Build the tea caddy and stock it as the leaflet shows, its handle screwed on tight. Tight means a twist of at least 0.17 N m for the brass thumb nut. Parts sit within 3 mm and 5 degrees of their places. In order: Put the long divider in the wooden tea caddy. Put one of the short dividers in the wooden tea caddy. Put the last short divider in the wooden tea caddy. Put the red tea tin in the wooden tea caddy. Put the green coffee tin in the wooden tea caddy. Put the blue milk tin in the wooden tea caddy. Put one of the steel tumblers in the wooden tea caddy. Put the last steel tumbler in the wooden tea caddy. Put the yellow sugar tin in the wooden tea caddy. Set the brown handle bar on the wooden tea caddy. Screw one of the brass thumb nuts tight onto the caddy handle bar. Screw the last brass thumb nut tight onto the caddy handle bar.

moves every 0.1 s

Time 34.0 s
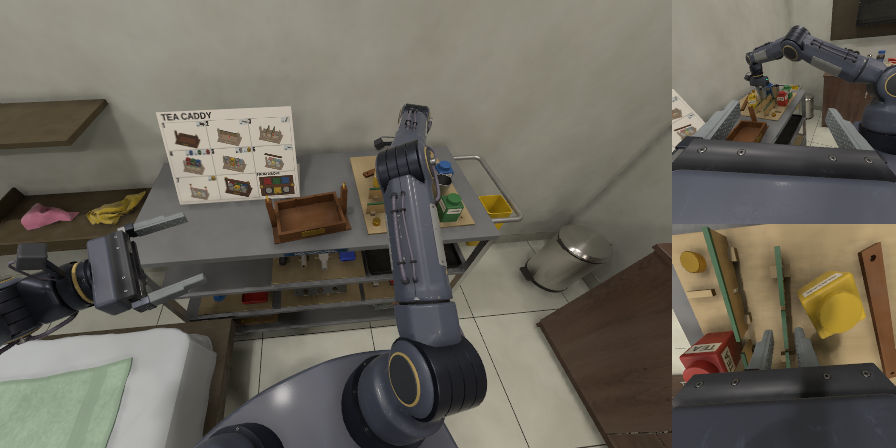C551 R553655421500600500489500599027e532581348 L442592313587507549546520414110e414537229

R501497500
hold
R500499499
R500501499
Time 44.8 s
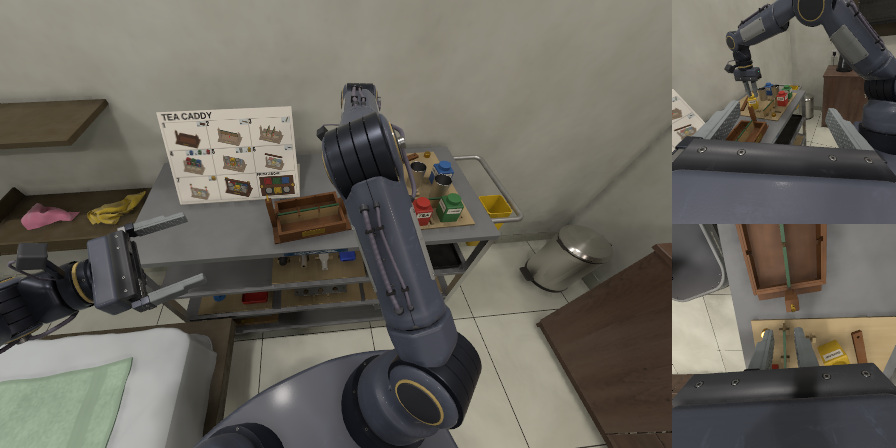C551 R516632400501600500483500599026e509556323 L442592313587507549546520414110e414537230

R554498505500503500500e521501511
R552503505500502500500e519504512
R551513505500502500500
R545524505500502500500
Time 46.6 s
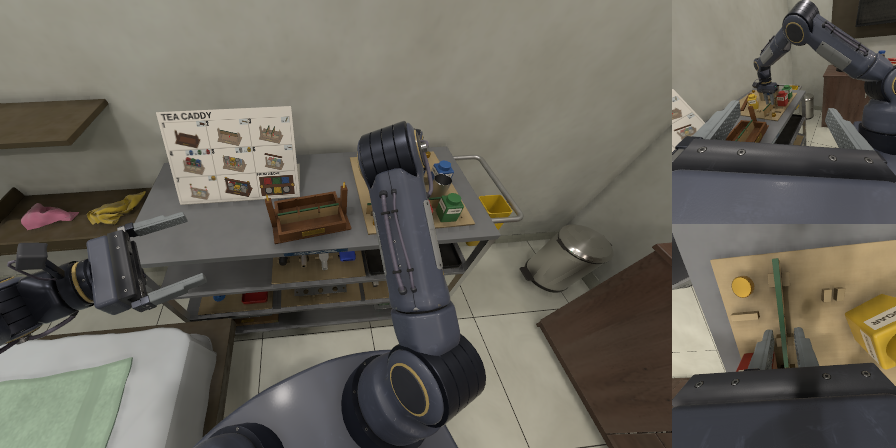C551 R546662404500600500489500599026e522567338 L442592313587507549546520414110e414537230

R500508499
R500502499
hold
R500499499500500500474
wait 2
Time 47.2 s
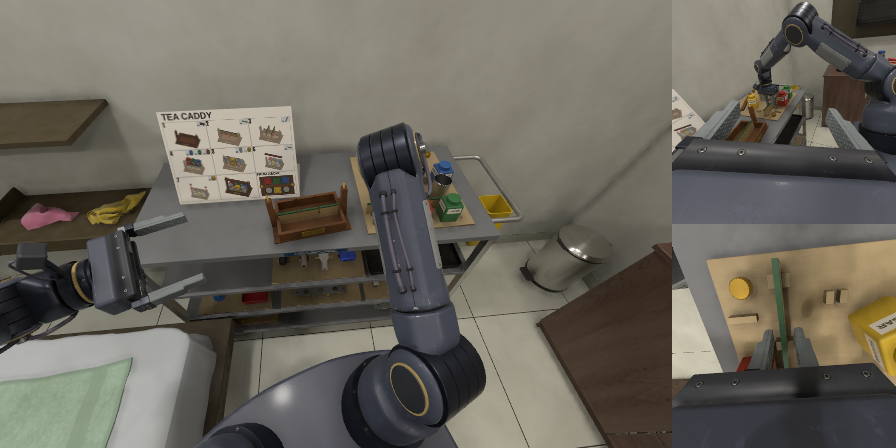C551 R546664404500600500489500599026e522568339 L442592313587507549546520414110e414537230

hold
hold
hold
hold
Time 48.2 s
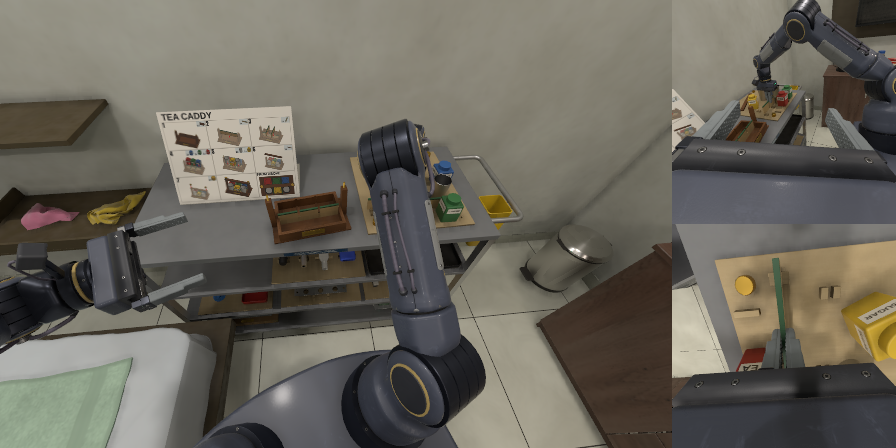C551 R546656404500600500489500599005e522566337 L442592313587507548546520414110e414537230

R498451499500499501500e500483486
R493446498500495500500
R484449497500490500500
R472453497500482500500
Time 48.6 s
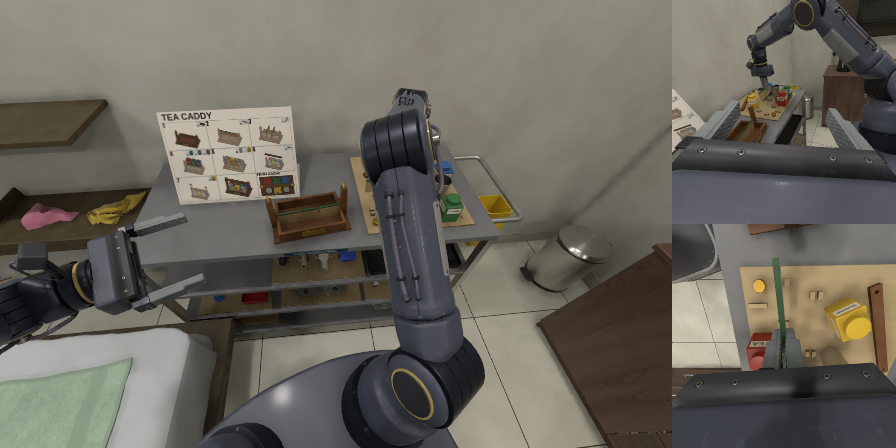C551 R542634403500600501479499598005e522558330 L442592313587507548546520414110e414537230

R462462496500476500500
R453473496500471500500
R449483496500468500500
R447491496500466500500
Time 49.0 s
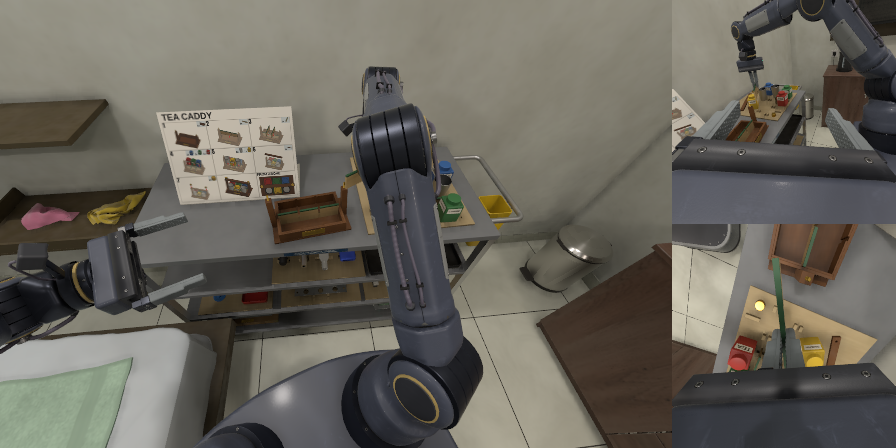C551 R522624402500600501439499579005e518553325 L442592313587507549546520414110e414537230

R447495495500467500500
R446496495500467500500
R447497495500467500500
R448497495500467500500e481509501
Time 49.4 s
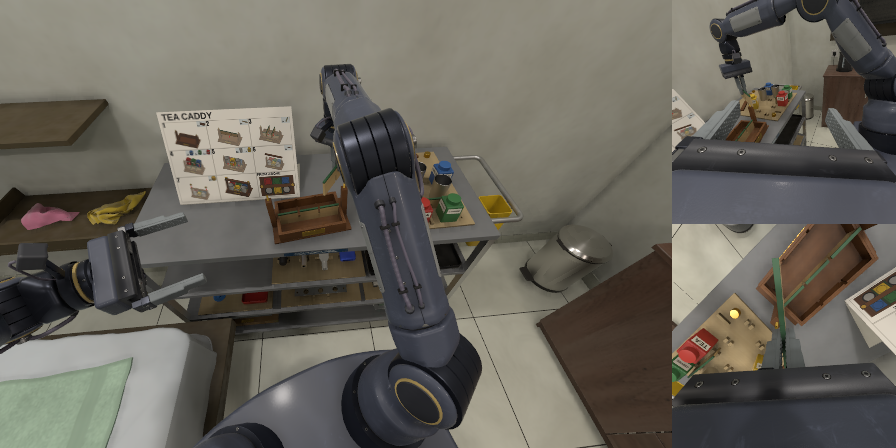C551 R498623400500600500408500540005e512554323 L442592313587507549546520414110e414537230

R447499495500467500500
R448506496500468501500
R451515496500469501500
R459528496500474500500
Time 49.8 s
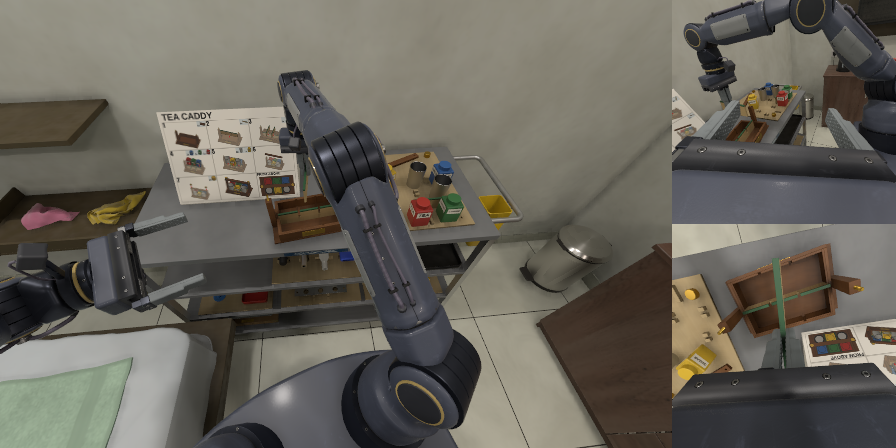C551 R479626399500600500400500499005e504560325 L442592313587507549546520414110e414537230

R469539497500480500500
R481545498500487501500
R491544499501494501500
R497536499501498501500
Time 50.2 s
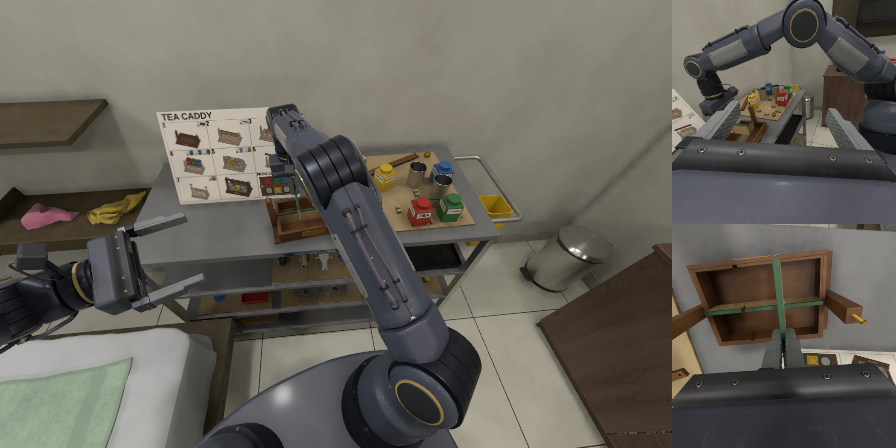C551 R469646398500600500403500477005e498567328 L442592313587507549546520414110e414537230

R500525499
R501512499
R501503499500500500500
hold
hold
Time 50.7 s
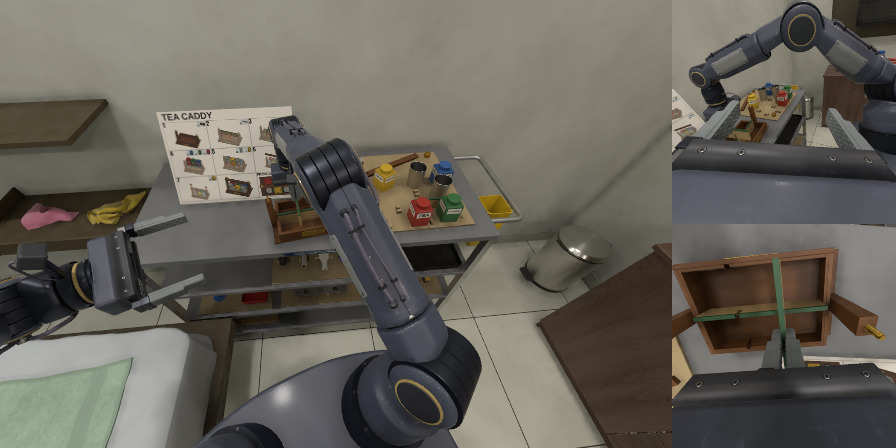C551 R469651398500600500403500477005e498569329 L442592313587507549546520414110e414537230

R501500499
R502501498501500500500
R502502498502500500500
R502501498503500500500
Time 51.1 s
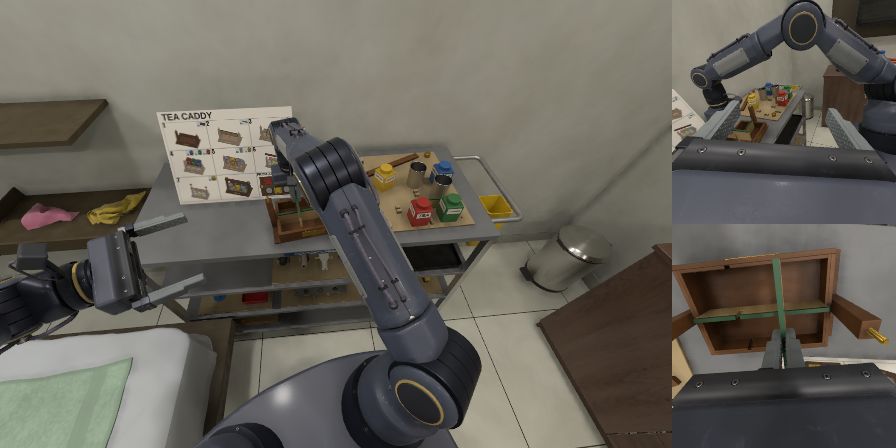C551 R469652398500600502403500477005e497568328 L442592313587507549546520414110e414537230

R502502498503500500500
R501503499
R501504499
R501504500e496504500
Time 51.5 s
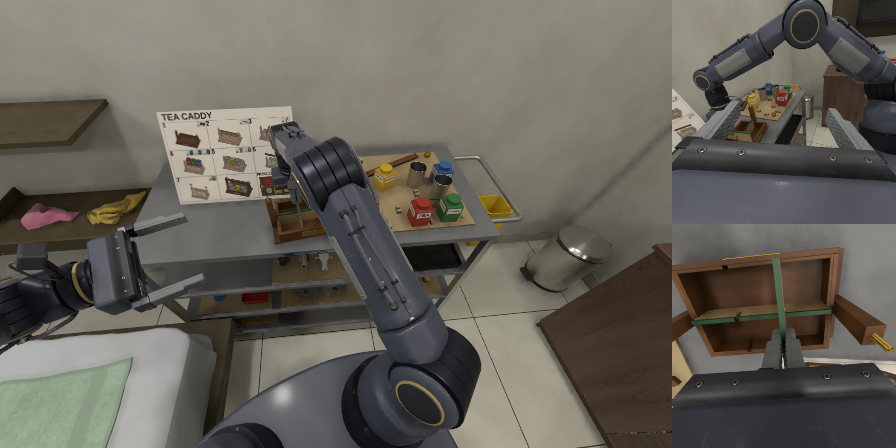C551 R469653398500600504403501477005e497567327 L442592313587507549546520414110e414537230

R501504499
R501503498
R501502497
R501502498499499500500
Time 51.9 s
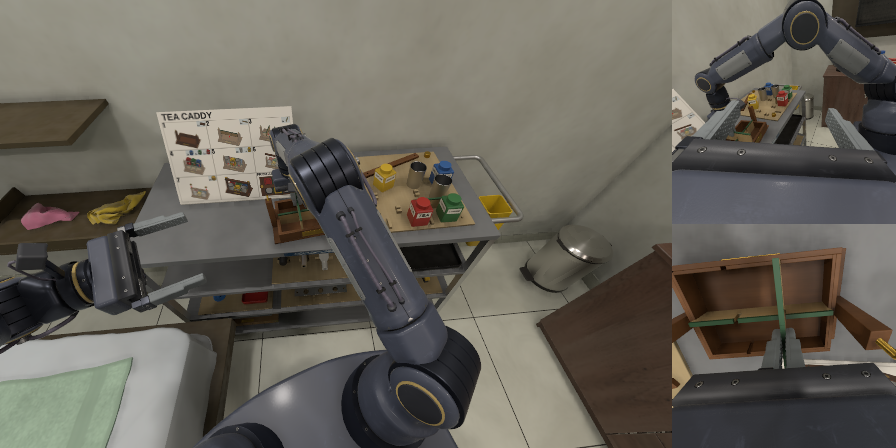C551 R469655398500600505403501477005e496567327 L442592313587507549546520414110e414537230

R501504499498500500500
R501505500497500500500
R500505500497500499500
R501505500
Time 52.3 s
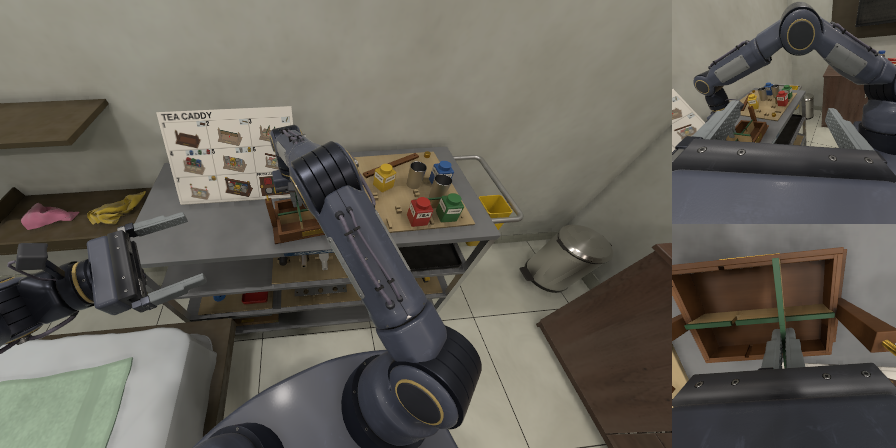C551 R469657398501600501403501477005e496570329 L442592313587507549546520414110e414537230

R501505500
R501504500
R501504500
R501504499
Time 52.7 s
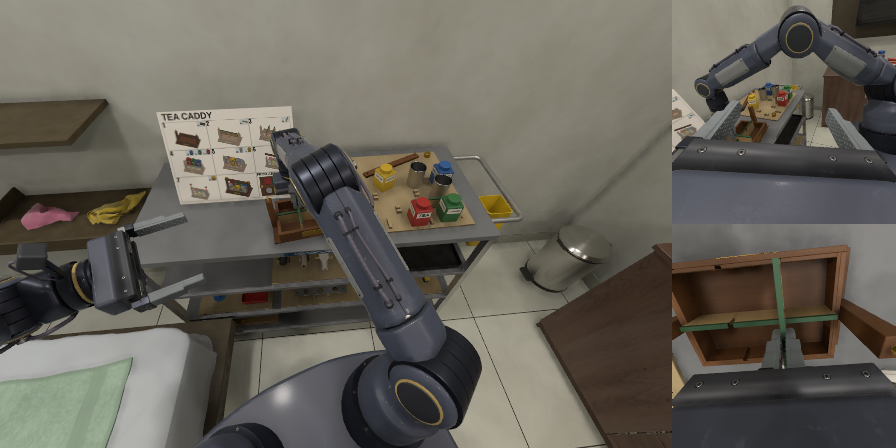C551 R469659398501600501403501477005e495572330 L442592313587507549546520414110e414537230

R501505499
R501505499
R501505500
R501504500
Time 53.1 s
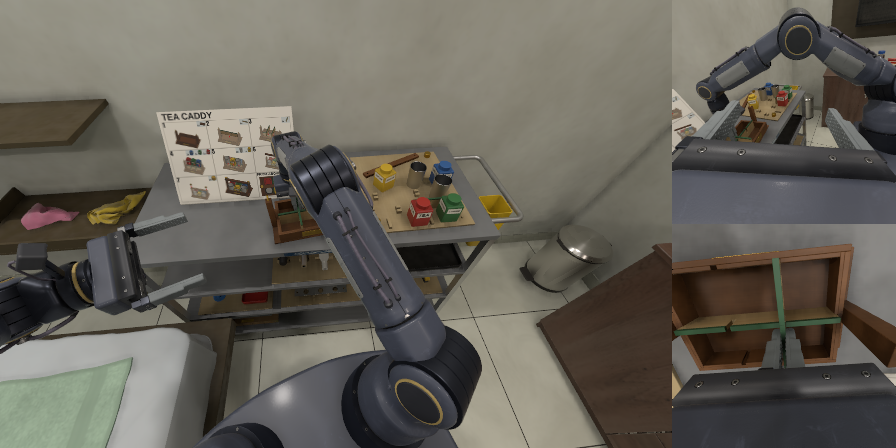C551 R469662398501600501403501477005e495573330 L442592313587507549546520414110e414537230

R501504499
R501505499
R501505499
hold
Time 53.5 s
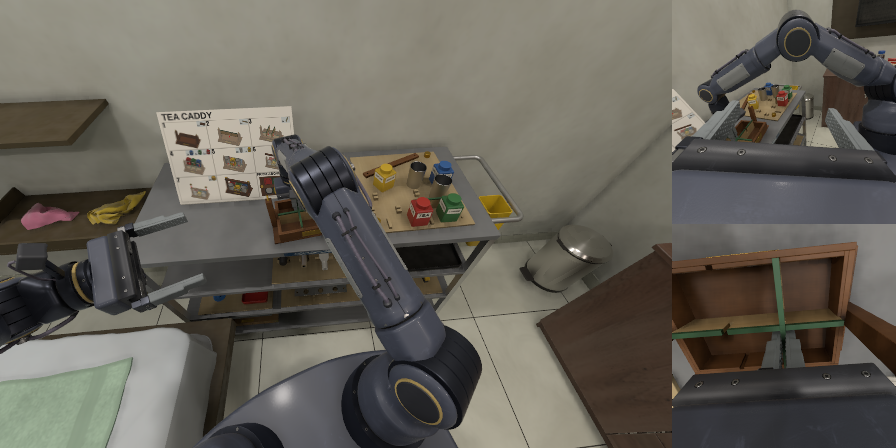C551 R469664398501600500403501477005e495574331 L442592313587507549546520414110e414537230

hold
R501500499500500500518
hold
hold
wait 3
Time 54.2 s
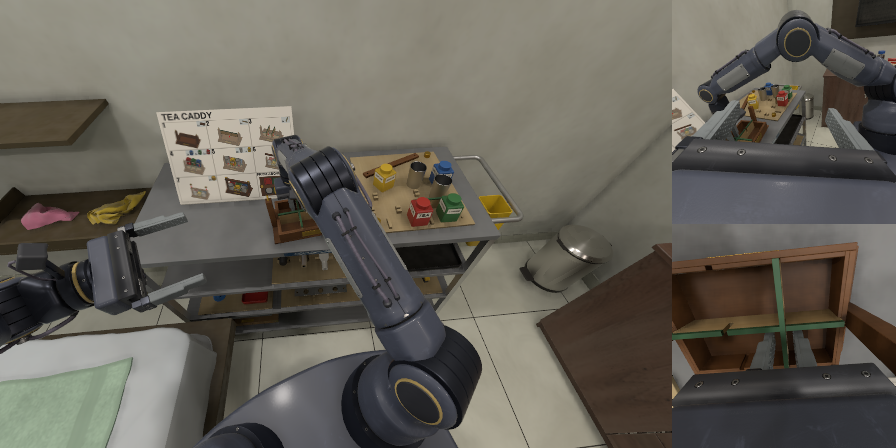C551 R469664398501600500403501477023e495574331 L442592313587507549546520414110e414537230

hold
hold
R501485500
R501469500
R503456499500499501500
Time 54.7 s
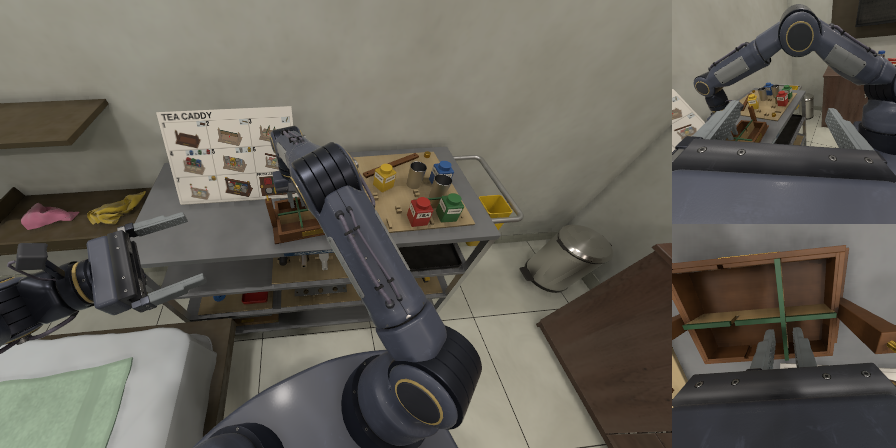C551 R469655398500600500403501477023e496571330 L442592313587507549546520414110e414537230

R507450499500497500500
R516449501500494500500
R526453502500490500503
R540465503500485500500
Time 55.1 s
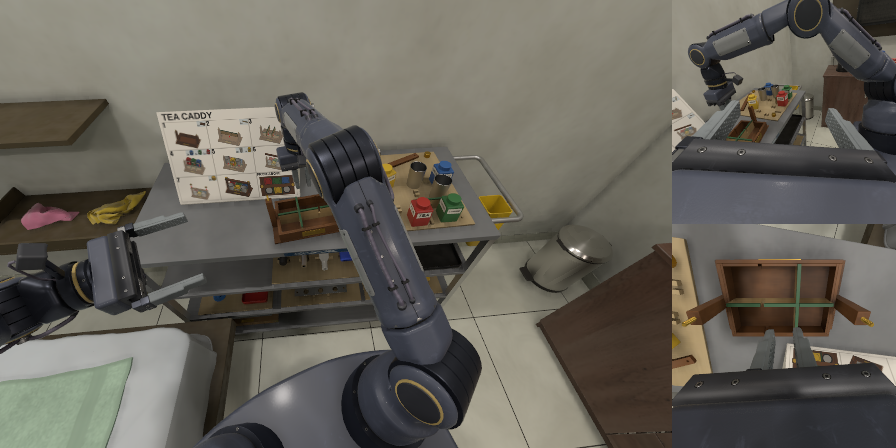C551 R478635399500600501406500466023e503562327 L442592313587507548546520414110e414537230

R548477503500482500500
R554489504499480500500e527487500
R555496504499478500500
R555501504500478500500
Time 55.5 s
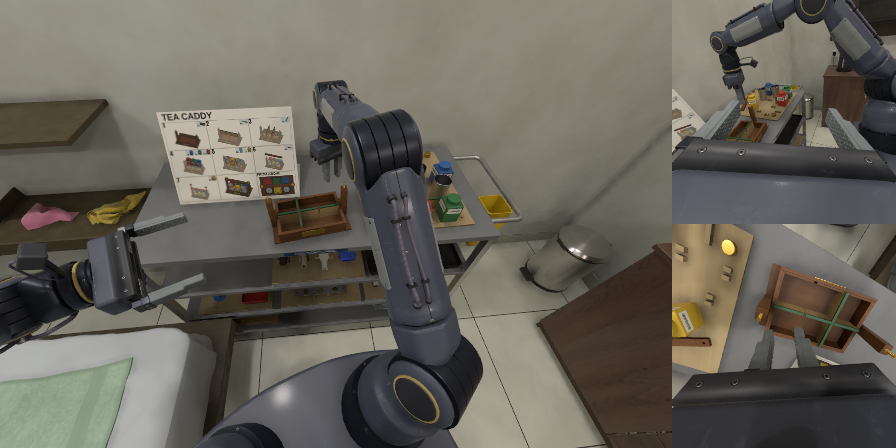C551 R500631401500600500421500439026e515555326 L442592313587507548546520414110e414537230

R556502504501479500500
R556502504500479500500
R556501504500478500500
R556502504500478499500
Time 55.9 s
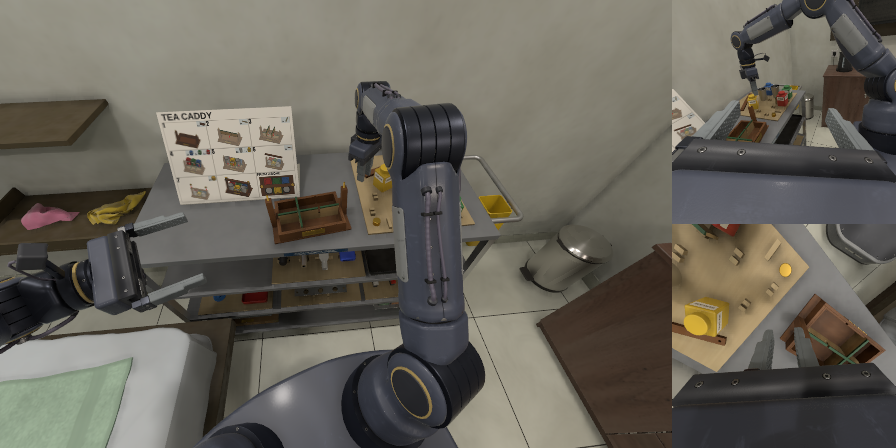C551 R524632403499600500444500417026e528553327 L442592313587507549546520414110e414537230

R556502503500478499500
R555502504500478500500
R555502504500479500500
R555503504500479500500
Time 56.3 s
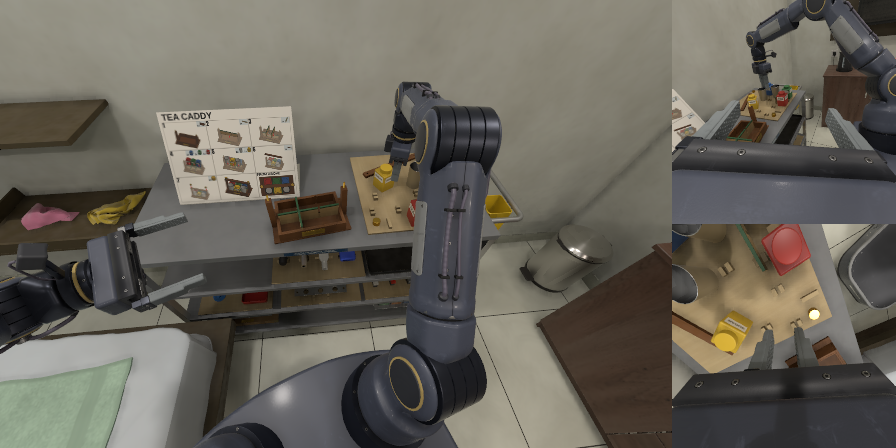C551 R547634405500600500473499404026e540554329 L441592313587507549546520414110e414537230

R554505503500479500500e522510507
R553511504501479500500e521512509
R551519504501480500500
R541530502500484500500
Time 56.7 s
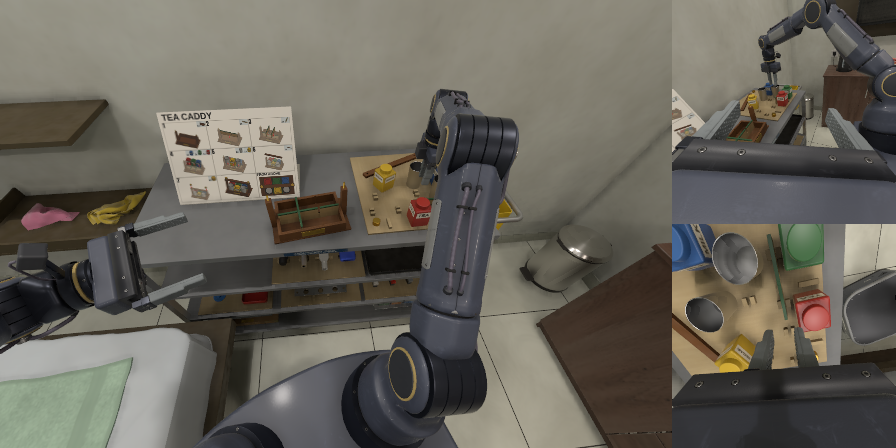C551 R569640407499600500502500400026e550560333 L441592313587507549546520414110e414537230

R530537501500488500500
R518537501501492500500
R509530500
R502516499
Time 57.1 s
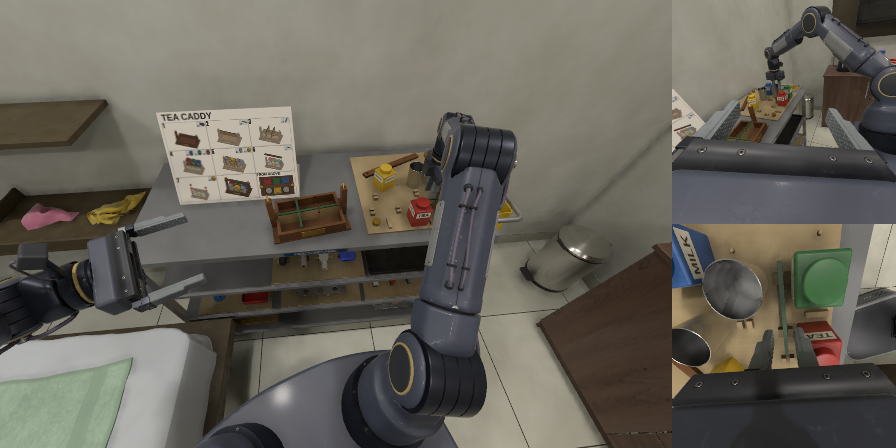C551 R576655407499600500512500401026e555567337 L441592313587507549546520414110e414537230

R500505499500500499500
hold
hold
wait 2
R499498498
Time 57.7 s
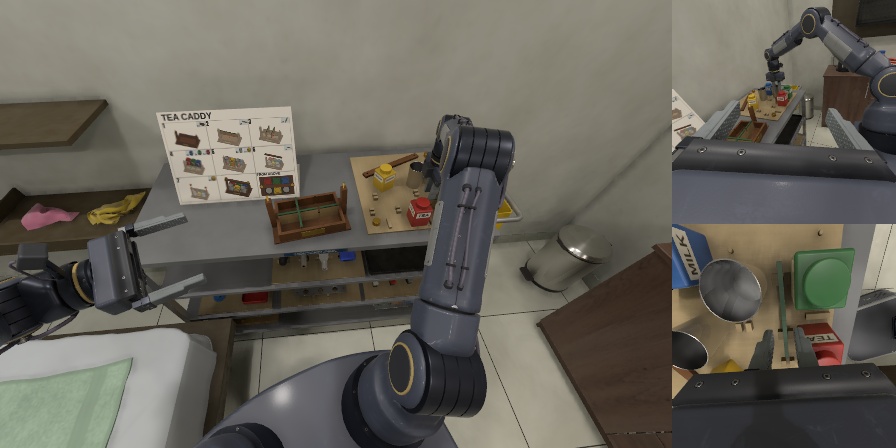C551 R576655407500600500512500401026e555567338 L441592313587507549546520414110e414537230

hold
hold
hold
R499509499
